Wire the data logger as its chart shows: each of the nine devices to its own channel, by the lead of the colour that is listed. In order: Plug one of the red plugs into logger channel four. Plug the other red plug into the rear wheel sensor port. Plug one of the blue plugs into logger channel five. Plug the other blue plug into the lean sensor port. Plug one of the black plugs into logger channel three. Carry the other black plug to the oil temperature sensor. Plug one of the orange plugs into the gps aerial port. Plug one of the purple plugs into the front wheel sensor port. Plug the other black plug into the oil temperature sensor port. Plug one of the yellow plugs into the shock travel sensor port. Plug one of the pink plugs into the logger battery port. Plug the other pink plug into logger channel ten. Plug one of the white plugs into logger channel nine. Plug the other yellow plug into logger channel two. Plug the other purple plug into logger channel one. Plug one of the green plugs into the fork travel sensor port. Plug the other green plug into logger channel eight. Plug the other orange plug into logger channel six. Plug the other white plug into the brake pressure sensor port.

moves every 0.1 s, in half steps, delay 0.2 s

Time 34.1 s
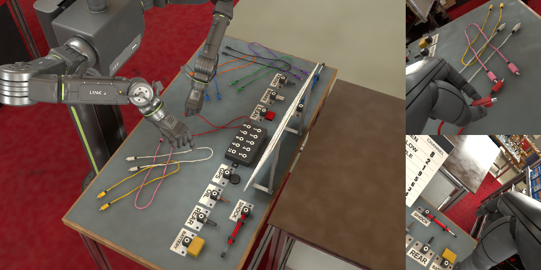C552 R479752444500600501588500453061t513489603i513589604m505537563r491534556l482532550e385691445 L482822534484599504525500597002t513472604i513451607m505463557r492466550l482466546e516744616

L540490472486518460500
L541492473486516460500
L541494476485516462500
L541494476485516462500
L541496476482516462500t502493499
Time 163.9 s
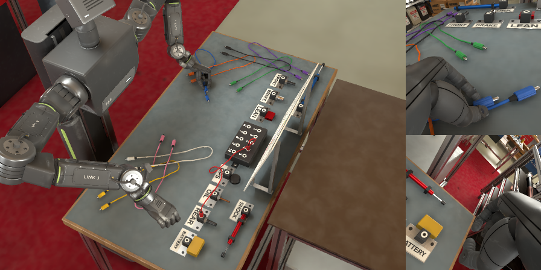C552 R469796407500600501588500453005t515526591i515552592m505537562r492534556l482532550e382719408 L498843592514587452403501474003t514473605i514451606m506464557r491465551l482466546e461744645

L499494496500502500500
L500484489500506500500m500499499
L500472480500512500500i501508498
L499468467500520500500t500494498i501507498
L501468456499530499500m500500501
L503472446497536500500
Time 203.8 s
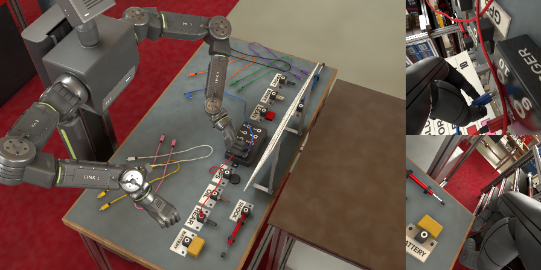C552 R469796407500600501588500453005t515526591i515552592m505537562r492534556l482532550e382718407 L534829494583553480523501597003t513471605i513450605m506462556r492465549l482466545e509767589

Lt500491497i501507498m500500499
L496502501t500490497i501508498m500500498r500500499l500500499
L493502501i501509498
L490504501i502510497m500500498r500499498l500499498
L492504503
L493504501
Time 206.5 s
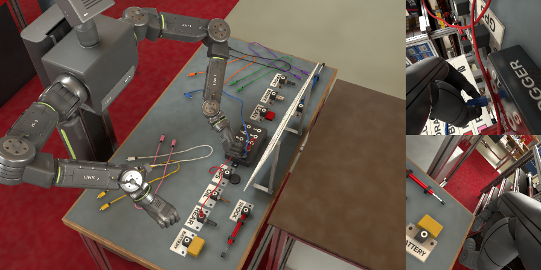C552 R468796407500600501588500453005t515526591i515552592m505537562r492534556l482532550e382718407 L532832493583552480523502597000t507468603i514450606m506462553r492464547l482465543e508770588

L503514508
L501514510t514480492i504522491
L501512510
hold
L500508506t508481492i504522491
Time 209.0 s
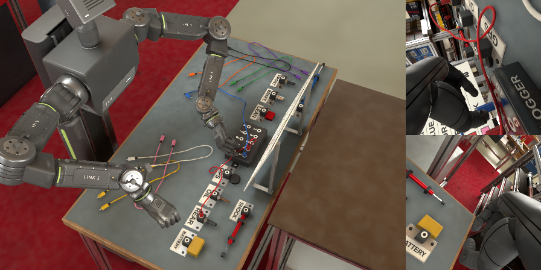C552 R469796407500600501588500453005t515526591i515552592m505537562r492534556l482532550e381718408 L525830496582553480523501597013t513478604i513443605m506463561r492466554l482467548e508768591

L493496501
L487486501501500501500
L477472508503500506500
L472460517504500513500
L469456534506498523500
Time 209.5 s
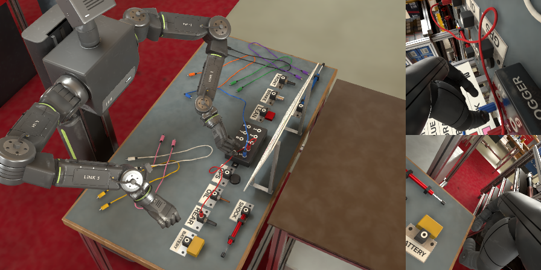C552 R469796407500600501588500453005t515526591i515552592m505537562r492534556l482532550e381718408 L524828496582553480523501597013t512479605i513443605m506464562r492467555l482467550e508767592

L469458548507498533500
L472464559508500540500
L473472566510500541500
L474480571510500544500
L476488572511500545500
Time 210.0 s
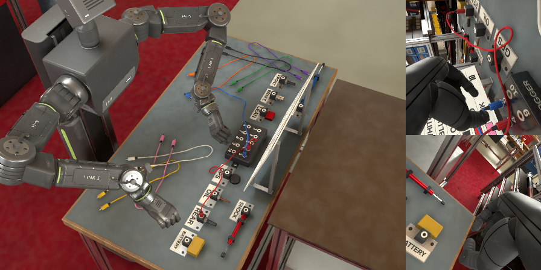C552 R469796407500600501588500453005t515526591i515552592m505537562r492534556l482532550e381718408 L518821504572568484522500597013t512479605i513443605m506464562r492467555l482467550e508758599

L474490573511502545500
L472492576511506545500e466446559
Re503496500 L470494581511508545500e459456561
L469494582511510542500e455468562
Re500502503 L467500583511512542500e450488561
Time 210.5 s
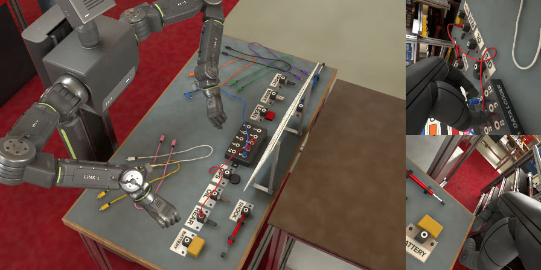C552 R469796407500600501588500453005t515526591i515552592m505537562r492534556l482532550e382718407 L511818521543590490525499597013t512479605i513443605m506464562r492467555l482467550e500744616

L463504585513516541500e446508562
L459510586511520540500
L455510588510524535500e441530556
L450512592510524530500
L449516593511524523500
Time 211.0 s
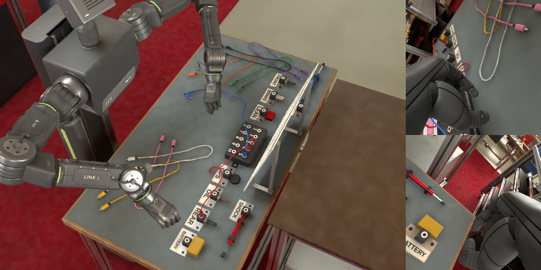C552 R469796407500600501588500453005t515526591i515552592m505537562r492534556l482532550e381718408 L503818540514599495536499593013t512479605i513443605m506464562r492467555l482467550e488746630

L448518595510526516500e435512545
L448520595507526510500
L446526593503526506500e428504541
L445532592503526503500
L443538585501524501500e436494530
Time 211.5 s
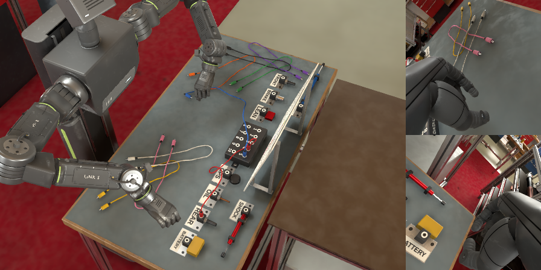C552 R469796407500600501588500453005t515526591i515552592m505537562r492534556l482532550e382718408 L492821560501600499553500585013t512479605i513443605m506464562r492467555l482467550e473750640

L445542578503522500500
L450544561503518500500
L462544544503514500500
L474538528501510501500e503490500
L484530516
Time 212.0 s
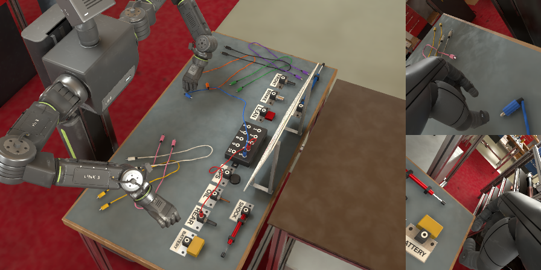C552 R469796407500600501588500453005t515526591i515552592m505537562r492534556l482532550e382718407 L481829575500600500565500576013t512479605i513443605m506464562r492467555l482467550e462749645

hold
hold
hold
hold
hold
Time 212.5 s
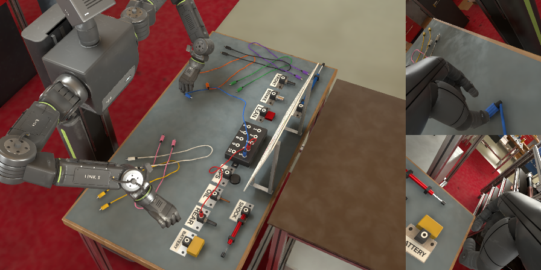C552 R469796407500600501588500453005t515526591i515552592m505537562r492534556l482532550e382718407 L478834579500600500568500573013t512479605i513443605m506464562r492467555l482467550e463748645

hold
L499504499
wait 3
L499506501t500498499i499501500
L499512501500496500500t501495499i500502500
L500520503500488500500t501493498i501505499m500500498r500500498l500500498
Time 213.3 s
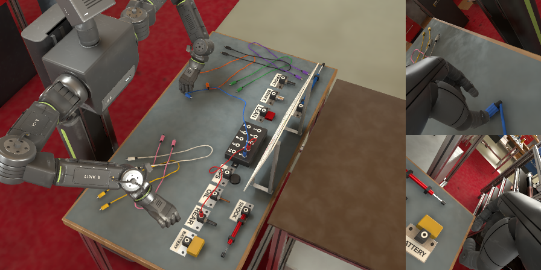C552 R469796407500600501588500453005t515526591i515552592m505537562r492534556l482532550e382718407 L478834579500600500568500573012t512478605i513443605m506464562r492467555l482467550e464748644

L501526501500482500500t500499500i500501500m499500501r500500501l500501500
L501528501499480499500t500503501r500500501
L499528501500484497500l500500501e508496497
L499524501
L497520500500496500500
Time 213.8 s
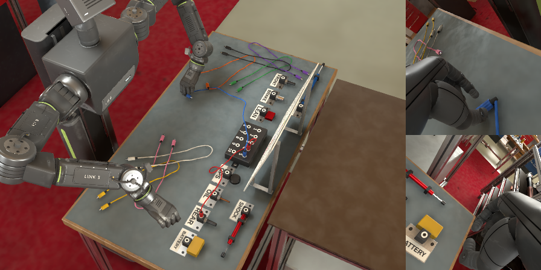C552 R469796407500600501588500453005t515526591i515552592m505537562r492534556l482532550e382718407 L478839579500600500560500580009t513476604i513445605m505464562r492467556l482468550e465748644

L499516499
L500514500
hold
hold
hold
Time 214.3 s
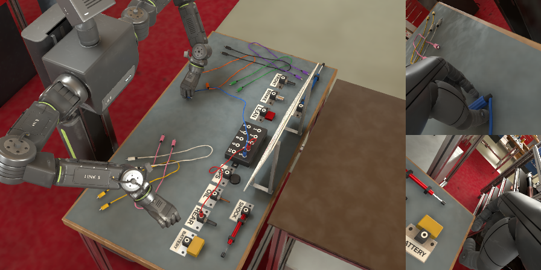C552 R469796407500600501588500453005t515526591i515552592m505537562r492534556l482532550e382718407 L478842579500600500558500581011t513477605i513444605m505464562r492467556l482467550e468748643

Lt500494500i500504500
hold
Li500504500
Lt500492499i501504500
Lt500492499i501504500
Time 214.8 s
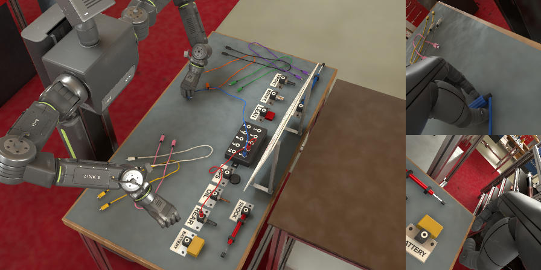C552 R469796407500600501588500453005t515526591i515552592m505537562r492534556l482532550e382718407 L478842579500600500558500581007t513475605i513447605m505464562r492467556l482467550e468748643

Lt500492499i500505500
Lt500495498i500502499
Lt500491497i500505498m500500498r500500498l500500498
L496506501496500496500i501505498m501500497
L494504503492500489500i501506498r500500497
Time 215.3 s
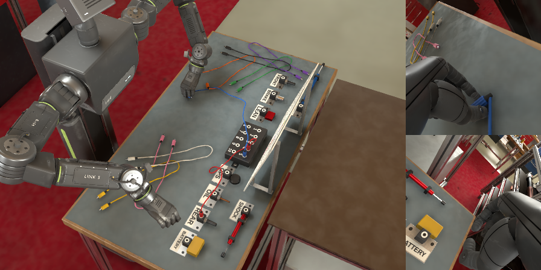C552 R469796407500600501588500453005t515526591i515552592m505537562r492534556l482532550e382718407 L478842579500600500558500581003t513473605i513450606m505463563r492467556l482467550e468748643

L492504503486500480500m500500497l501500498e469486514
L492504503482500473500
L490504504477500469500m500500497r500500498l500500498e460480514
Re497502503 L492504506476500467500
L493504507477500466500e459486513
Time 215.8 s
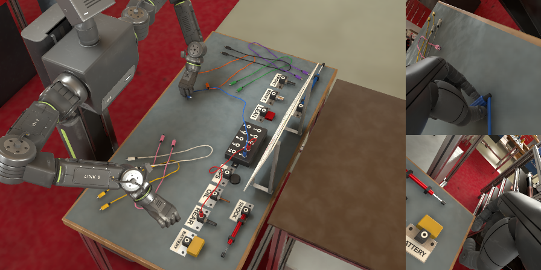C552 R469796407500600501588500453005t515526591i515552592m505537562r492534556l482532550e382717407 L478842579515598490558500582002t512472605i513450605m505463558r492467552l483467547e462746645

Re496504504 L496506504480500469500t503492498m500500499r500499499l500499499
L497506503486500477500e476492507
hold
hold
Lm500500499r499499499
